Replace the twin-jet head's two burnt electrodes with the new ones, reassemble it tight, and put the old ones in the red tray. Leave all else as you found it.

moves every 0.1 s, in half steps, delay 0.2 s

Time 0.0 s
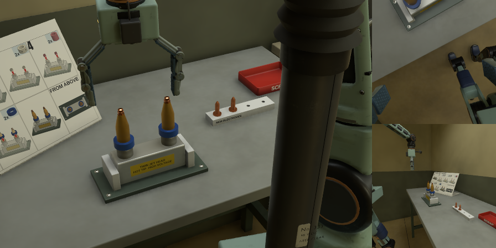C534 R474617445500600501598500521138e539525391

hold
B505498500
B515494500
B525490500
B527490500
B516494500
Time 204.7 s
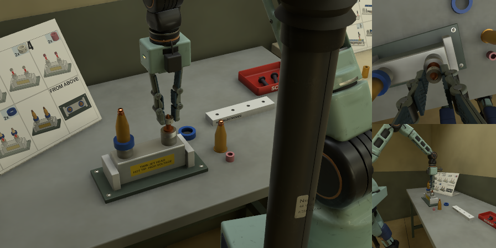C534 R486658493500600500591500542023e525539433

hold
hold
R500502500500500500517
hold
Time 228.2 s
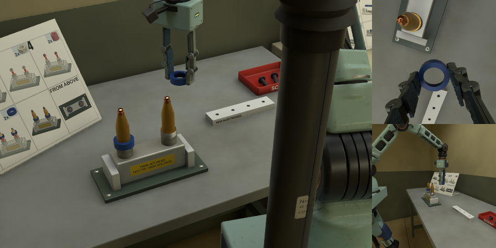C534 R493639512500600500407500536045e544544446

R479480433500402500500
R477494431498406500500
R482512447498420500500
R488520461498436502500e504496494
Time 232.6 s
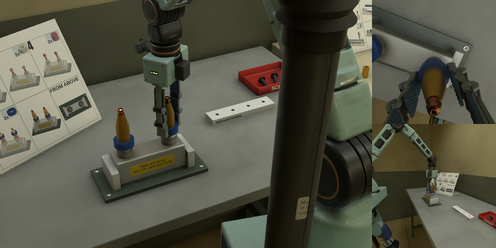C534 R486662493500600501565499576045e526540435

R498504506500618500500
R500504506500616500500
R500504506500616498500
R500504506500618498500
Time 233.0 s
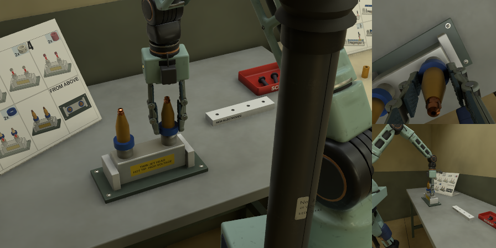C534 R486662493500600500600500498044e520541431

R502504506500616498500
R502504506500618498500
R504504506500618498500
R504504504500620498500e461514482
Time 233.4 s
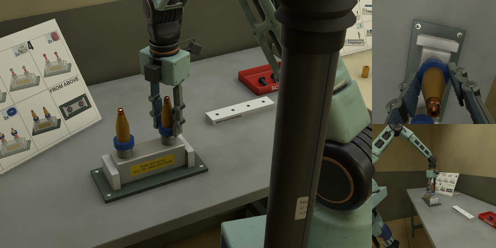C534 R486662493499600500563501423044e514542428

R504504504500616496500
R504504504498616496500
R504504504498618498500
R504504502498616498500
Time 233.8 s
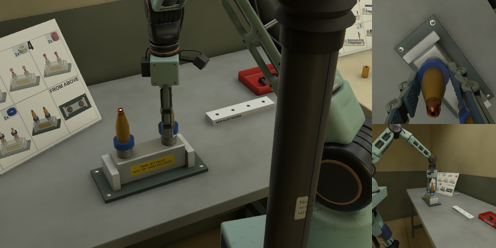C534 R486662493499600501480500402044e507544423

R504504502498618498500
R504504502498612498500
R502504502498570498500
R502502500498524498500
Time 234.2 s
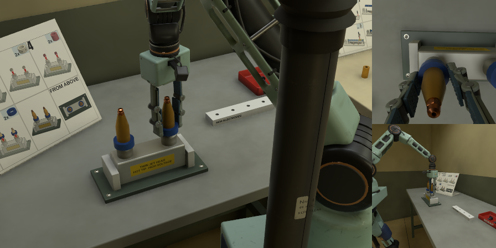C534 R486662493499600501413500450044e501547420

hold
hold
R502504500498502498515
R502504500498502500511
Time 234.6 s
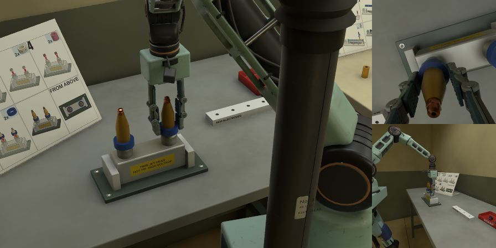C534 R486662493499600501409500460044e500548419

R500502502498500500500
R500498500
R500500500500492500500
R500500500500452500500
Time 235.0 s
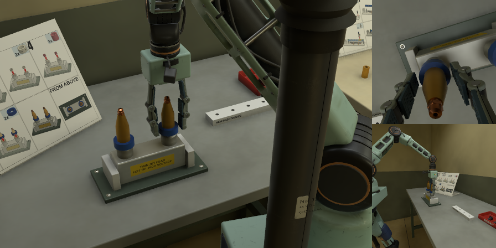C534 R486663494500600500408500460056e500548420

R500500500500408500500
R500500500500388500500
R500500500500386502500
R498500500498386502500
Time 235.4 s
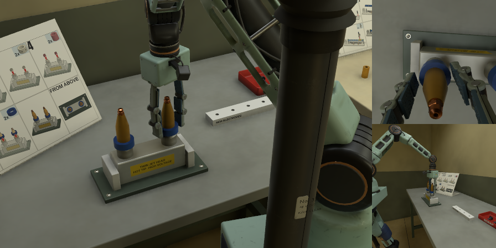C534 R486663494500600500445500416056e504546422

R500500500500384500500
R500500500500382502500
R500500498500384502500
R500498500500384502500
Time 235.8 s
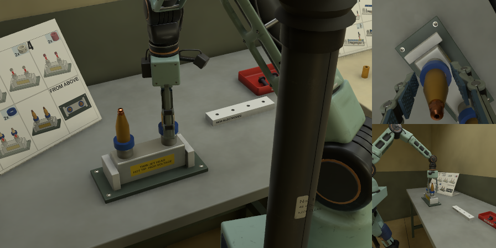C534 R486663494500600500528500404056e511543426

R500500500500386500500
R500500500500384500500
R500500500498384502500
R500500500498386502500
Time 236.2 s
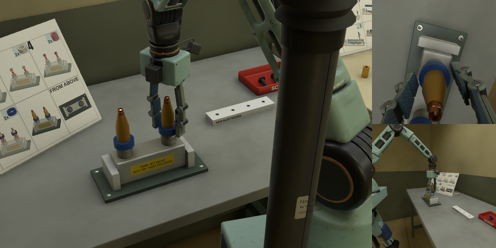C534 R486663494500600501592500460056e517541430

R500500500500386502500
R500500500500382500500
R500500500500384500500e519500513
R500500500500384502500
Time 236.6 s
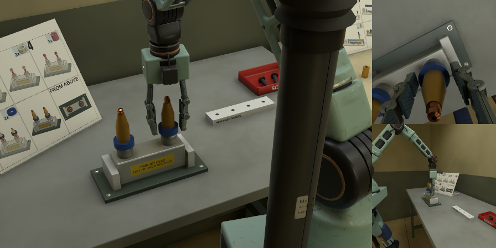C534 R486663494500600500589500545056e523541434

R500500500500384502500
R500500500500384502500
R500500500500384502500
R500500500500386500500
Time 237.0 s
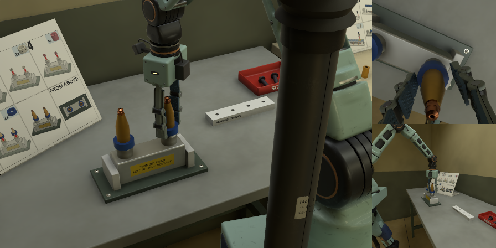C534 R486663494500600500523500597056e529541437

R500500500500386500500
R500500500500384502500
R500500500500384502500
R500500500500386502500
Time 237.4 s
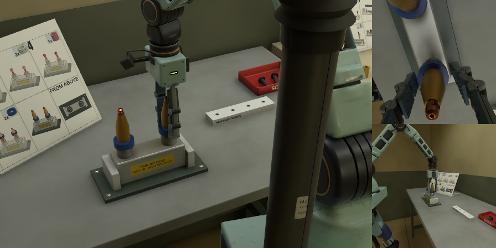C534 R486663494500600500440500580056e535542441

R500500500500384502500
R500500500500386502500
R500500500500386500500e521510517
R500500500500386500500
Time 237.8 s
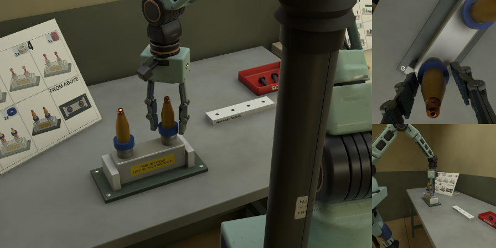C534 R486663494500600500400500505056e541544446

R500500500500392502480
R502500502500434502500
hold
R498500500500496500500
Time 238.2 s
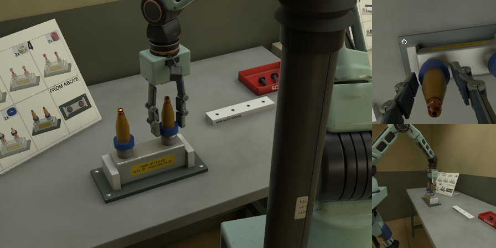C534 R486663494500600500421500438049e545547450

R502500502500500500500
hold
R502500502500510500500
R502500500500550500500
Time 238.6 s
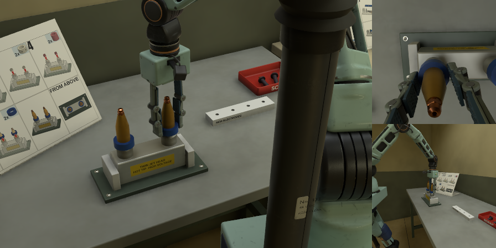C534 R486663494500600500423500437046e546547450

R502500500500592498500
R502500500500614498500
R500500500500616498500
R500500500498616496500
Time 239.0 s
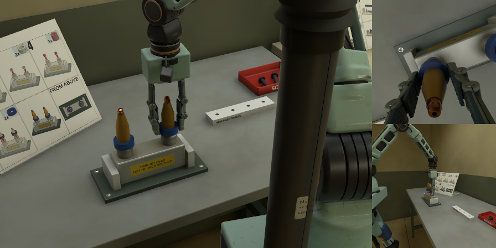C534 R486663494499600500401499489046e542544446

R500500500498616496500
R500500500498614496500
R498500500498614496500
R498500502498618496500
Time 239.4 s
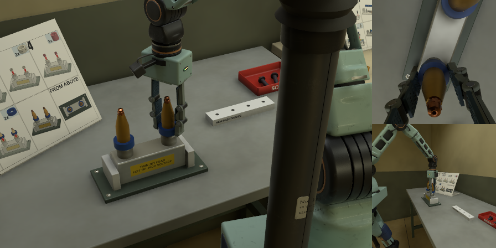C534 R487663494498600500428499569046e536542442

R498500502498616496500
R498500502498616496500
R498500502496614498500
R498500504498614500500
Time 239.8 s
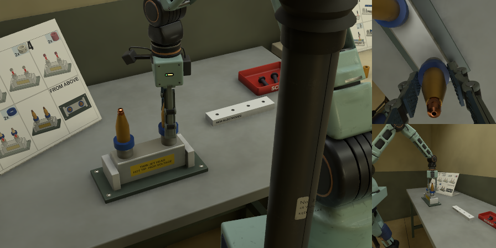C534 R487663493500600501507499600046e530541437

R498500504498616500500
R498500504498614500500
R498500504498616500500
R500500506500618500500
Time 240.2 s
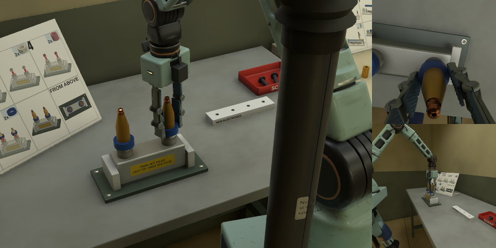C534 R486663493500600501581500559046e524541434

R500500506500616498500
R500500506500614498500
R502500506502614498500
R502500506502618498500e465506479
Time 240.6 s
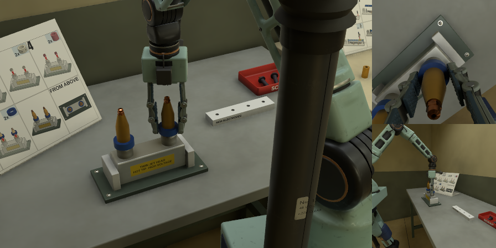C534 R486663493500600499597500476046e519541431

R502500506500616496500
R502500504500614496500
R502500504500616496500
R504500504500616496500
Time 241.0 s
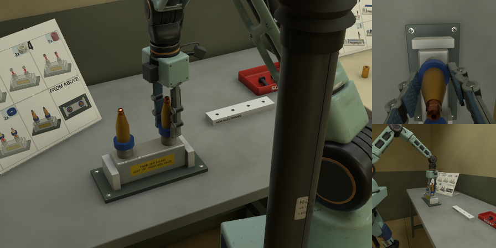C534 R486663493499600500544501410046e512542427

R504500504498616496500
R504500504498616496500
R504500502498614496500
R504498502498614498500
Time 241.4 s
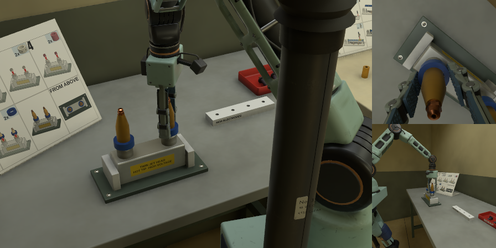C534 R486663493499600500459500409046e506545423

R504498502500610498500
R502498502500566498500
R502498502500524500500
hold
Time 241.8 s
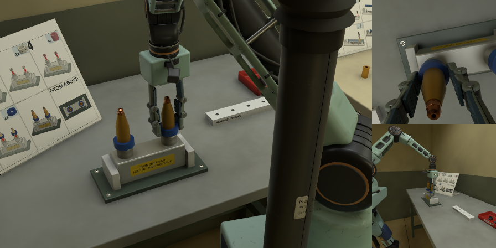C534 R486663493500600500409500458046e500548420

hold
R502498500500500500515
R502498500500500498510
hold
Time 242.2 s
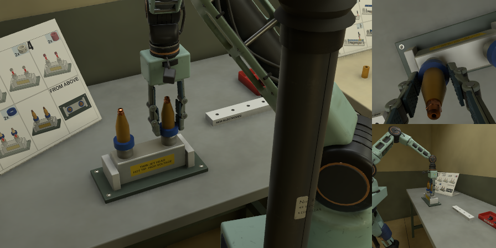C534 R486663493499600500408500461047e500548420

R500502500498498500500
R500502500498472500500
R500500500500426500500
R500500500500396502500
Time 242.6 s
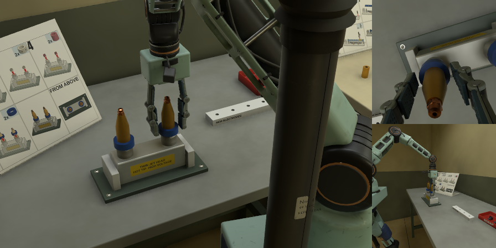C534 R486663494500600499412500453056e500548420

R500500498500384502500
R500500500500384502500
R500500500500386500500
R500500500500386500500
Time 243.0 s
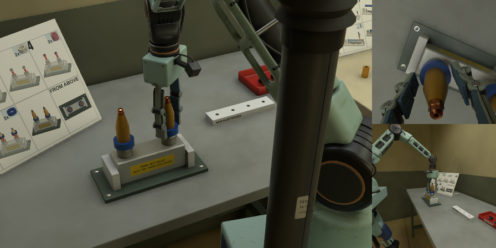C534 R486663493500600500475500403056e507544424

R500500500498384502500
R500500500498386502500
R500500500500384502500
R500500498500384502500
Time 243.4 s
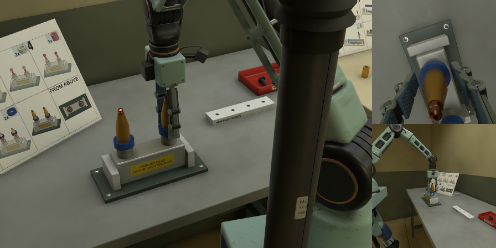C534 R486663494500600500557500418056e513542428

R500498500500386500500
R500500500500384500500
R500500500500384502500e521498515
R500500500498386502500
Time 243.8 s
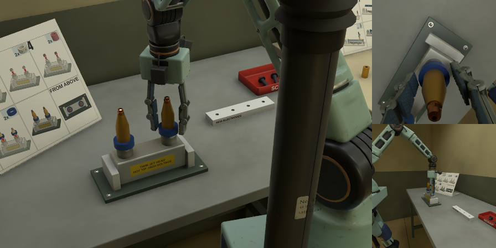C534 R486663494500600501600500493056e520541431

R500500500500386502500
R500500500500384502500
R500500500500384500500
R500500502500386500500
